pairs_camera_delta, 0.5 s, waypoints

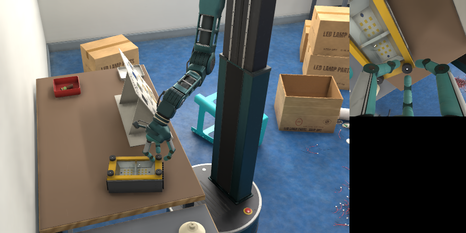R -60 148 1541, 0 81 59, 80 -36 48, 40, tips 0 -28 152, 24 14 153, -24 14 152. Base. Camera 1117, 0 -81 -58

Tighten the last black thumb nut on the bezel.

position x=-1 y=+3 z=+1 rotation rx=-0.7 ry=-11.3 rz=-7.8 grip=+1 index index_x=+0 index_y=+0 index_z=+0 middle middle_x=+0 middle_y=+0 middle_z=+0 | base forward=+0 left=+0 turn_left=+0.0
